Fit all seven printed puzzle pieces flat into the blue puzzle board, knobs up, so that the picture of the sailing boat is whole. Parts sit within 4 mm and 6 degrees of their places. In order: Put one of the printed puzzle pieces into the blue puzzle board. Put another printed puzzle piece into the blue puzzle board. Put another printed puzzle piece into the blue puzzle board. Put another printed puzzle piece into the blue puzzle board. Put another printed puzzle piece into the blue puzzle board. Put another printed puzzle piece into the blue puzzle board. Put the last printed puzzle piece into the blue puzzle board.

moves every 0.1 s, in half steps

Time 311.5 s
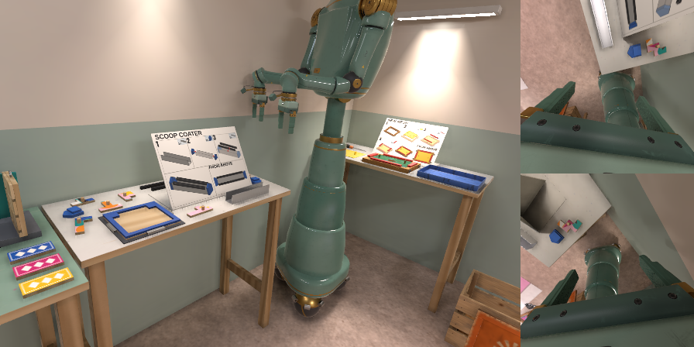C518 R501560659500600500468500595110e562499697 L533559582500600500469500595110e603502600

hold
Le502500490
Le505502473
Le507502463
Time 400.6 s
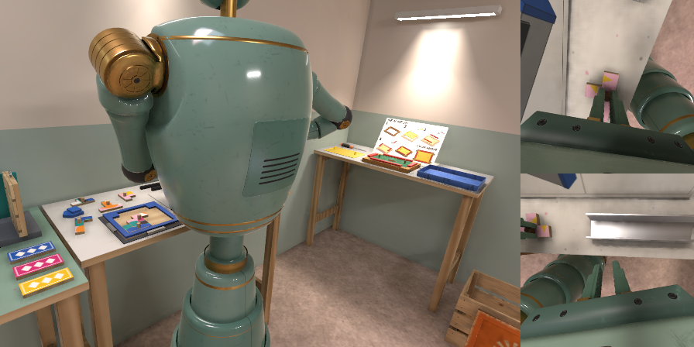C518 R499614529478597513549500587020e577533532 L457626509500600500571501430011e425565444

L500494500
L500492500
L500490500
L499492499500496500500
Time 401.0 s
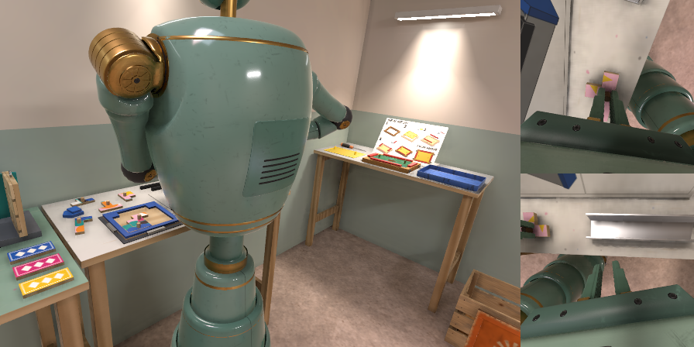C518 R499614529478597513549500587020e577533532 L457624509500600500571500430011e424565444

L499490499500490500500
L500484497500482500500
L500478497500474500500
L497474497500468500500e487496504
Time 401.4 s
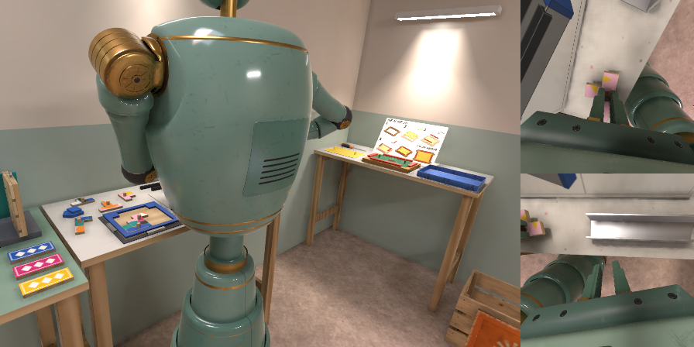C518 R499614529478597513549500587020e577533532 L457620509500600501582500442011e425566443

L494472497500464500500
L489474494499462499500e489500500
L486480491499462499500
L481486491499462501500
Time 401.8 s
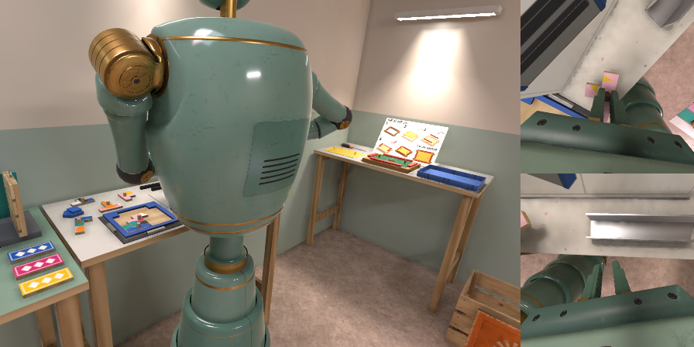C518 R499614529478597513549500587020e577533532 L454615507500600501595500467011e422566443

L478490488499462501500
L474492486500462500500
L469496485500462500500
L469498485500462500500
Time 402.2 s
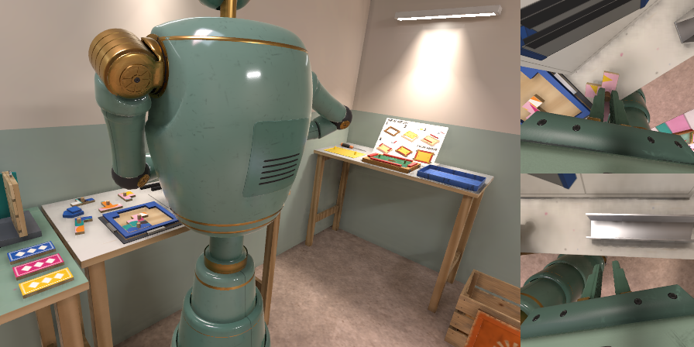C518 R499614529478597513549500587020e577533532 L448614504500600500600500496011e421568439

L469500485500462500500
L469500485499462501500
L469498485499462501500
L469498485500462500500
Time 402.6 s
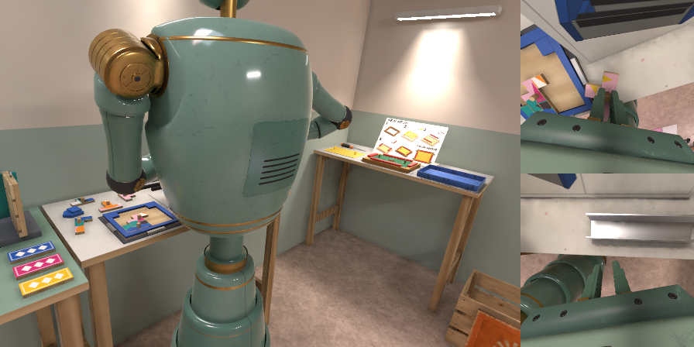C518 R499614529478597513549500587020e577533532 L441614501500600500597500525011e419570434

L469498485500462500500
L469498487500462500500
L471498486500462500500
L469498487499462501500
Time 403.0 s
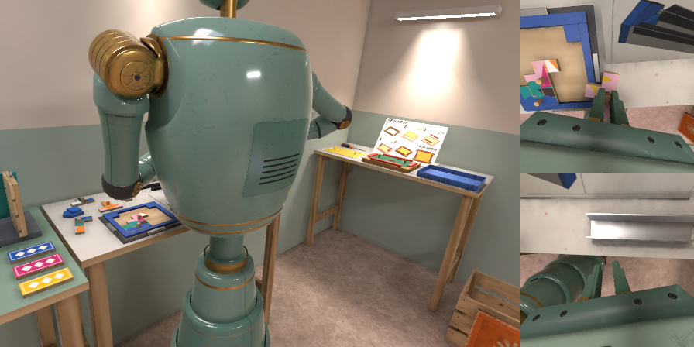C518 R499614529478597513549500587020e577533532 L434614498500600500586500551011e419572429

L469498487499462501500
L471500489500462500500
L469500490501462501500
L471498492501462501500
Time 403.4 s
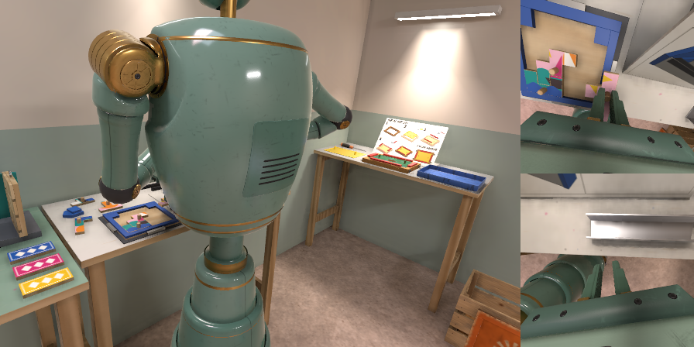C518 R499614529478597513549500587020e577533532 L428613496500600500568500574011e419573426

L471500492500462500500
L469500493500462500500
L469500493499462501500
L470500495499462501500
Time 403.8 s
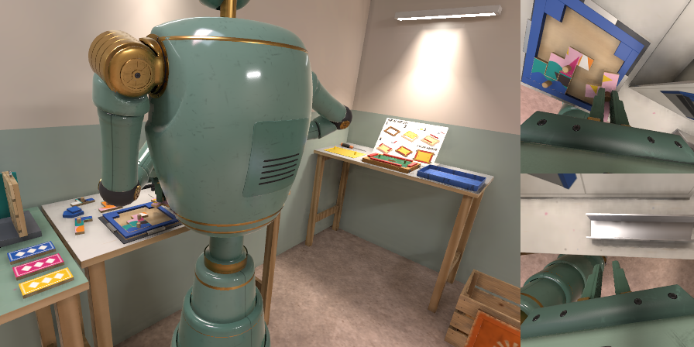C518 R499614529478597513549500587020e577533532 L421614495500600499544501590011e419574424

L472500496500462500500
L472500496500462500500
L469500496500462500500e496500496
L469500496501462501500
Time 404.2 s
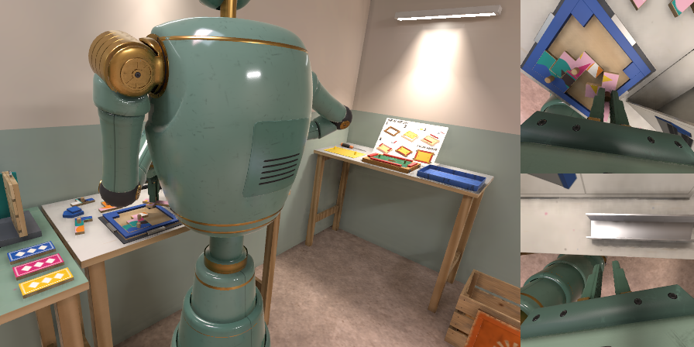C518 R499614529478597513549500587020e577533532 L415614494500600499516501599011e420574424

L470500497501462501500
L470500497500462500500
L469498496500462500500e515502505
L472500496500462500500
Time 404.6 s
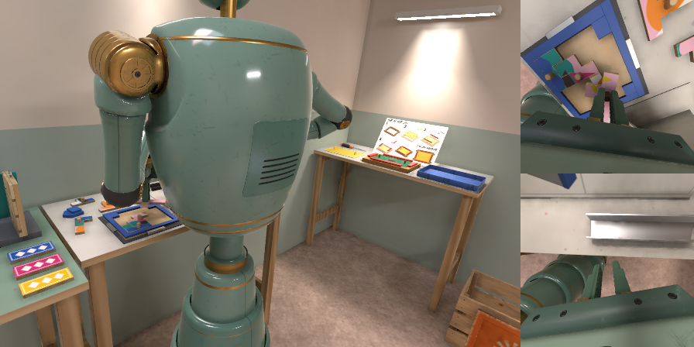C518 R499614529478597513549500587020e577533532 L408614493500600500487500599011e421575424

L472500496499462501500
L469500496499462501500
L469500496501462501500
L470500497501462501500
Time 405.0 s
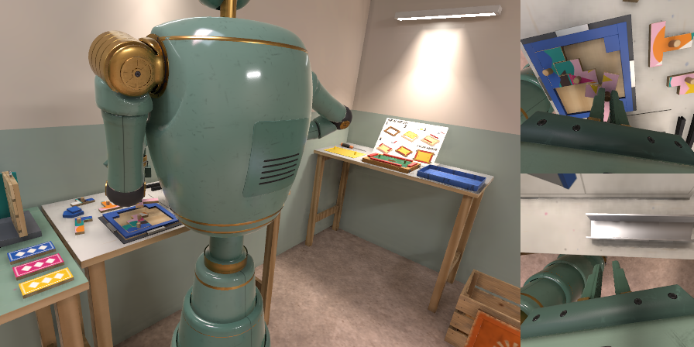C518 R499614529478597513549500587020e577533532 L402614492500600499459500591011e423574425

L472500496500462500500
L472500496500462500500
L472504496500464500500e514498512
L478516496501472501500e517500509
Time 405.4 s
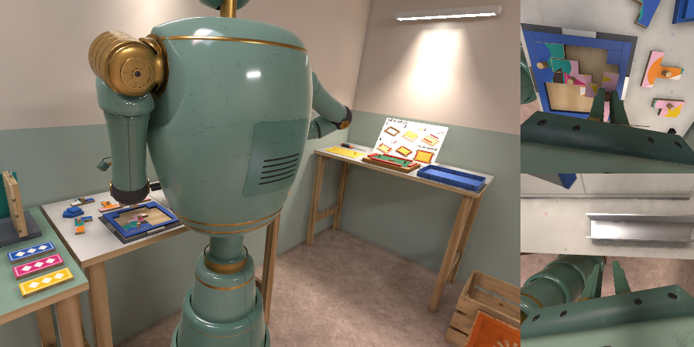C518 R499614529478597513549500587020e577533532 L396615492501600499436501577011e425574427

L486530497500480503500
L493528498
L497518500500498500500
L500508500
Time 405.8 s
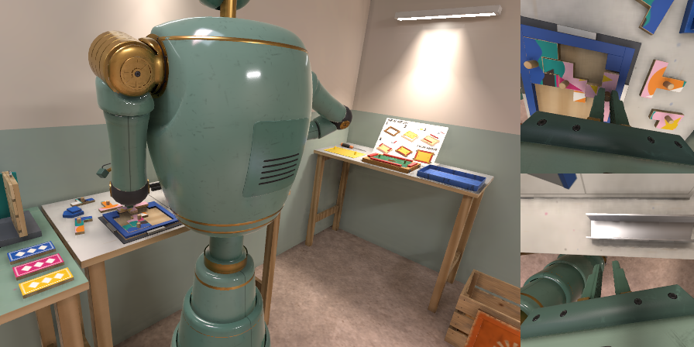C518 R499614529478597513549500587020e577533532 L394620491500600499431501572011e425574427

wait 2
L500500500
hold
L500502500
L500502500
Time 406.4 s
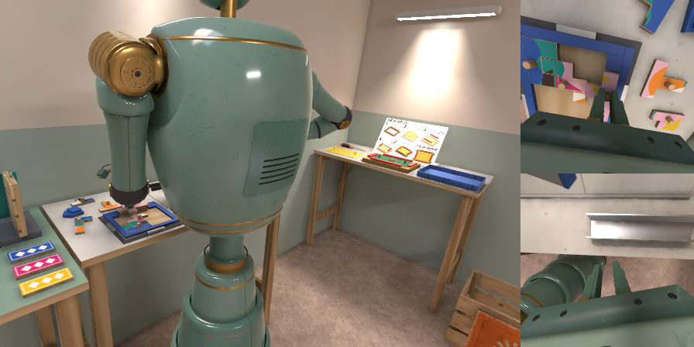C518 R499614529478597513549500587020e577533532 L395621492500600499431501573011e424574426

L499504501
L499504501
L500504500
hold
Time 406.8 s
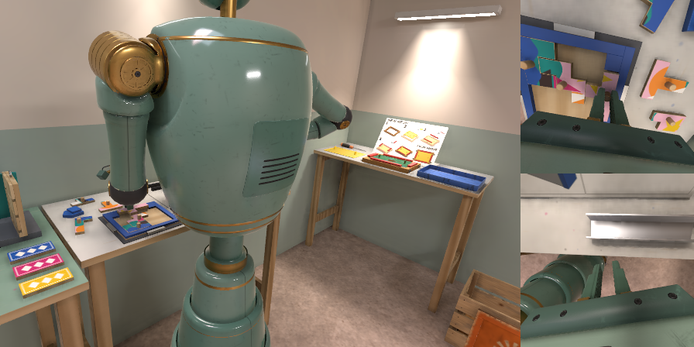C518 R499614529478597513549500587020e577533532 L394622492500600499431501573011e424574426

L500502500500498500500
L500504500
L500504500
hold
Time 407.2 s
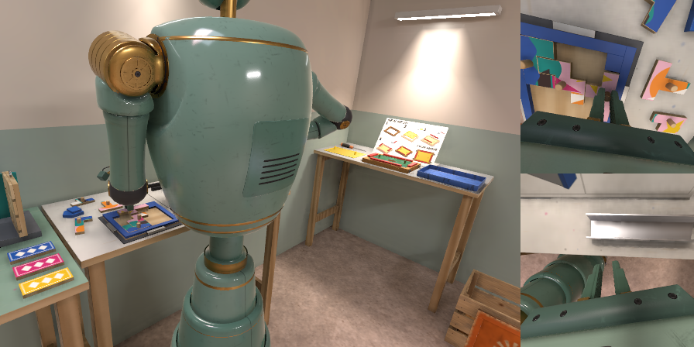C518 R499614529478597513549500587020e577533532 L394623492500600499431501572011e424574426

L500502500
L500504500
hold
L500502500
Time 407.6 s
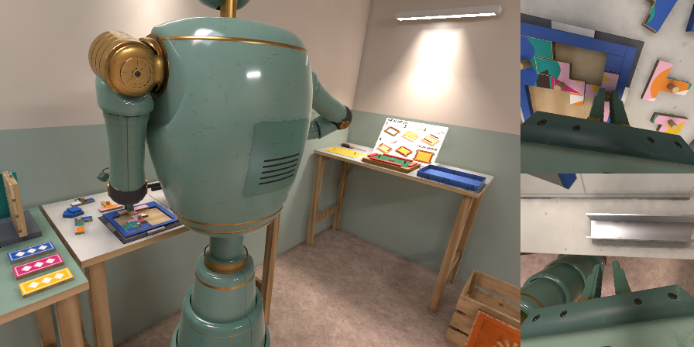C518 R499614529478597513549500587020e577533532 L394623492500600499431501572011e423574426

hold
L499502499
L500502500
L500504500
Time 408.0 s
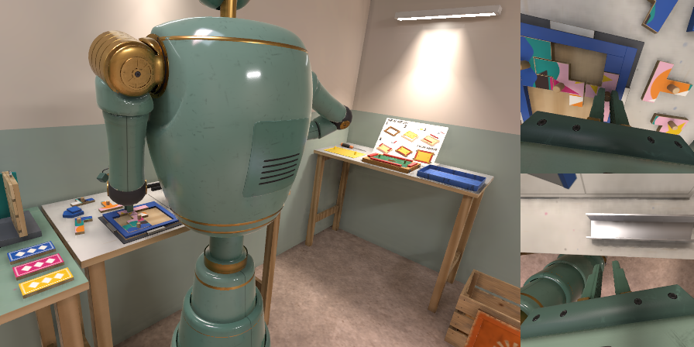C518 R499614529478597513549500587020e577533532 L394624492500600499431501572011e423574426

hold
L500500500
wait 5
L501500499500500500514
L501500499500500500509
hold
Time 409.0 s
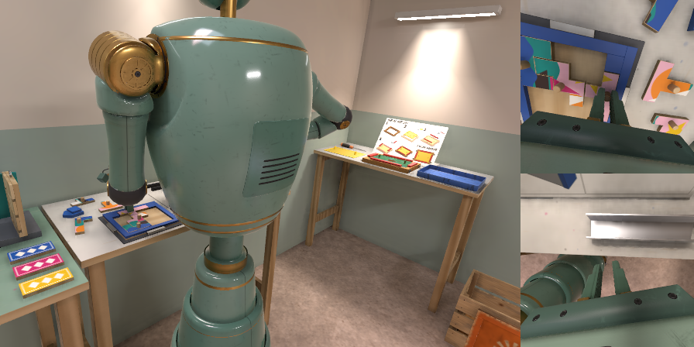C518 R499614529478597513549500587020e577533532 L394624492500600499431501572011e423574426

hold
hold
hold
hold
L500496500
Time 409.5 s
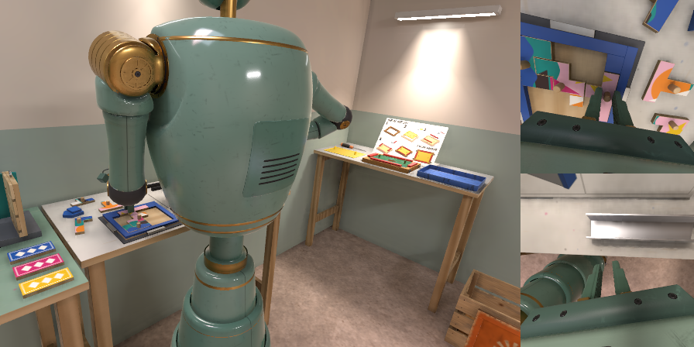C518 R499614529478597513549500587020e577533532 L394624492500600499431501572020e423574426

L500492500500500500506
L500486500
L499480499
L499470501500504500500
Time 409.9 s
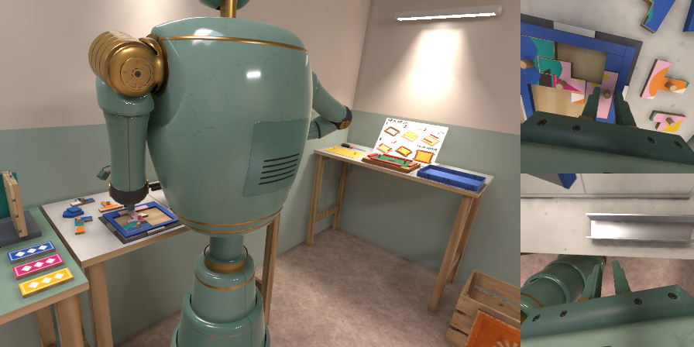C518 R499614529478597513549500587020e577533532 L394621492500600499431501572026e424574427

L497460506501510501500
L492464512500520503500
L488478517498530504500
L488490519500536506500
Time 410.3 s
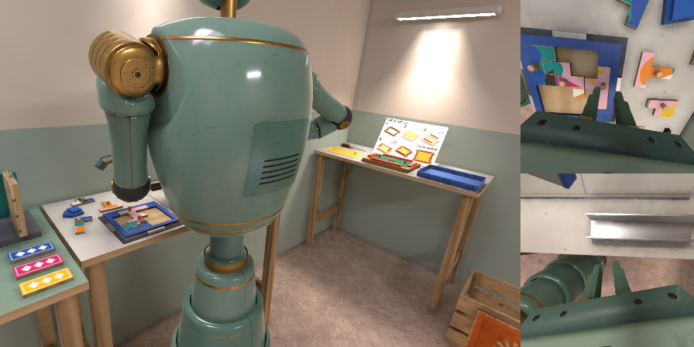C518 R499614529478597513549500587020e577533532 L393615494498600499442499581026e424573430

L486494521500536506500e465492503
L486496521500536506500
L486498521501534504500
L488498522501534504500
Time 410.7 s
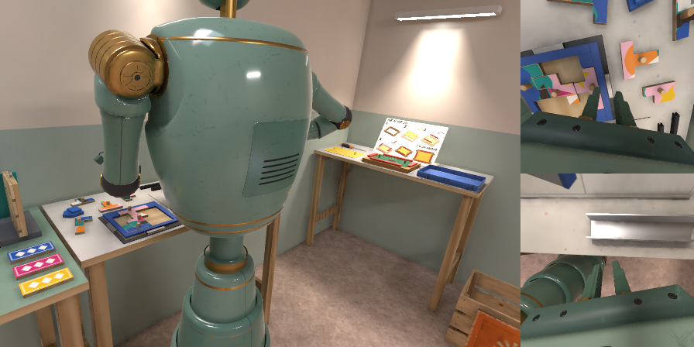C518 R499614529478597513549500587020e577533532 L390614499494600501466497594026e417571431

L488498522501536504500
L488498522501536504500
L488498522503536506500
L488500519501536507500
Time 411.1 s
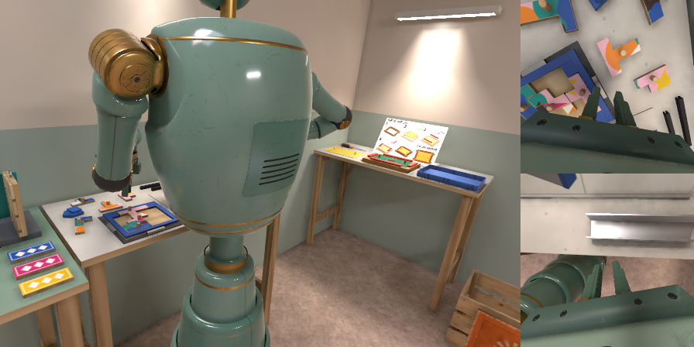C518 R499614529478597513549500587020e577533532 L387614504491600503492496600026e411568433

L488498519500536506500
L488498522501534504500
L488498522501534504500
L488498522501536504500
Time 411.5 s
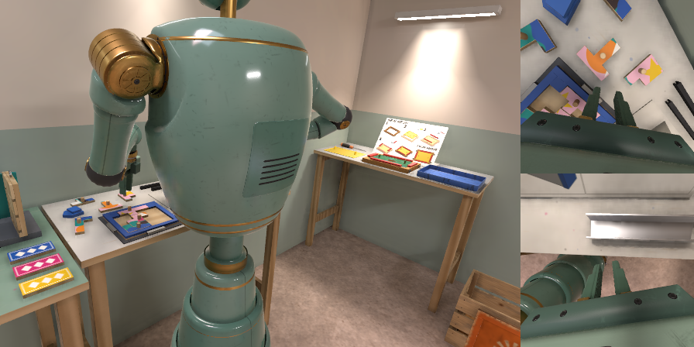C518 R499614529478597513549500587020e577533532 L384613509488599506519496598026e406565435

L489498521500536506500e474482507
L488496522500534506500
L486498521501534504500
L488500522501536504500
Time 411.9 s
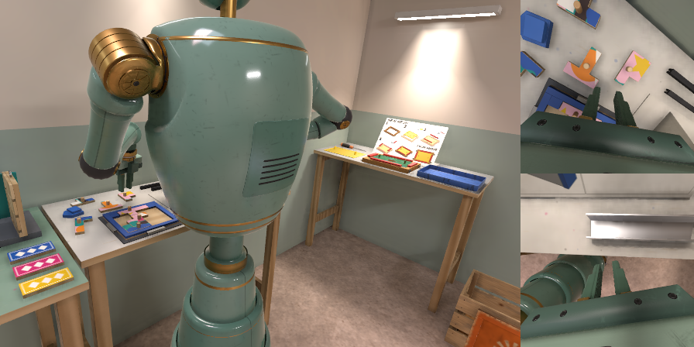C518 R499614529478597513549500587020e577533532 L382613514486599510544497590026e402562437

L489500524503536506500
L486500526503536506500
L485504531500534506500
L483512538501526504500
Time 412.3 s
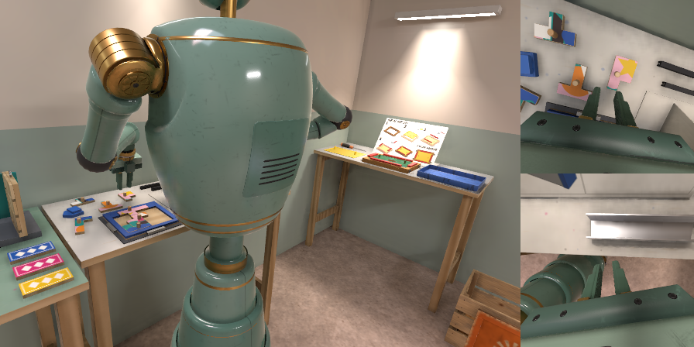C518 R499614529478597513549500587020e577533532 L379614520485598514567499574026e399558441

L481520542501516501500
L483518535501508501500
L489510521
L494504508
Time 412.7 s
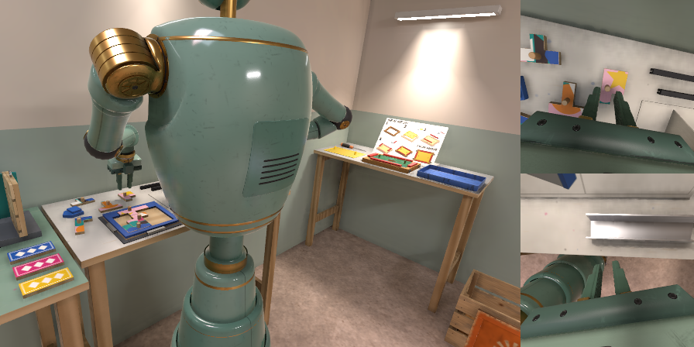C518 R499614529478597513549500587020e577533532 L375618527485598515573500569026e400552449

hold
L500500500500500500500
hold
hold
